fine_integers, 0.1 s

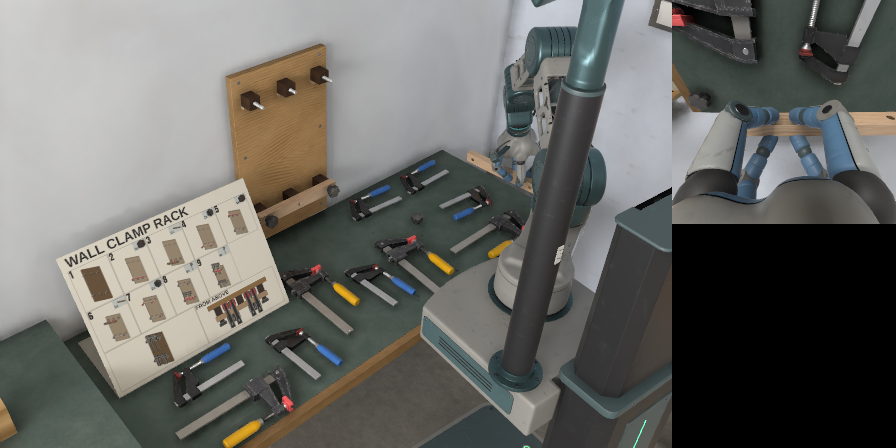R 483 -436 73, 3 -24 -97, 80 -58 17, 28, tips 0 -22 157, 22 0 156, 0 25 157, -25 0 157. Base. Camera -533 855 1119, 65 -45 -61, -57 -82 0
48282,-43611,7318,26037,13005,-1163,2805,0,-2204,15712,2249,0,15647,0,2502,15658,-2523,0,15673,0,0,0

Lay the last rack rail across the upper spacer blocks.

48041,-41399,11920,25603,14132,-998,1326,0,-769,15074,353,0,14663,0,540,14761,-442,0,14657,0,2,0
